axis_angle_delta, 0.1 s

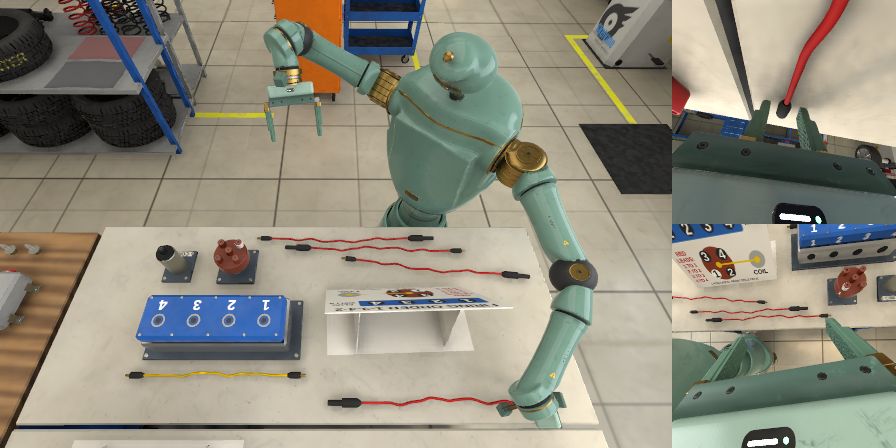R 477 -221 385, 30 44 -85, 82 -57 0, 110. L 435 664 17, -43 44 -79, -72 -70 0, 38. Base. Camera 862 303 957, -38 -37 -84, -71 71 1

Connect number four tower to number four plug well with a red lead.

right position: 0.0 0.0 0.0
left position: 0.0 -0.1 0.0; rotation: 0.12 -0.95 -0.28 0.1; gripper: 0.0
base: 0.0 0.0 0.0
